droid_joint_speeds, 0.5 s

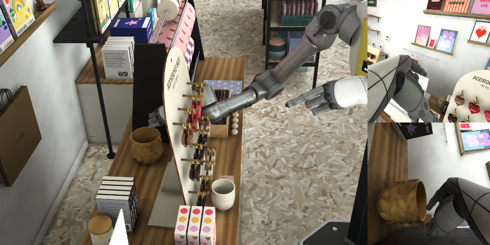R joints 11 33 -4 91 -16 -54 7, 650 -589 126, 18 -70 -69, 98 4 22, 17, tips 15 28 134, 17 74 136, 7 47 80, -11 44 72. L joints 49 32 -11 130 46 -83 78, 627 80 534, 21 -78 -59, -96 -5 -27, 74, tips 9 10 133, 17 -112 134, 7 -47 80, -10 -43 71. Torso joints 905. Camera 1417 676 1140, -48 -67 -56, -79 61 -6

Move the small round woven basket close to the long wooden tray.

[-0.02, -0.06, 0.00, -0.12, -0.10, 0.13, 0.07, 0.84, 0.000, 0.000, 0.000, 0.000, 0.000, 0.000, 0.000, 0.000, 0.000, 0.000, 0.000, 0.000, 0.00, 0.00, 0.00, 0.00, 0.00, 0.00, 0.00, 0.29, 0.000, 0.000, 0.000, 0.000, 0.000, 0.000, 0.000, 0.000, 0.000, 0.000, 0.000, 0.000, 0.000]
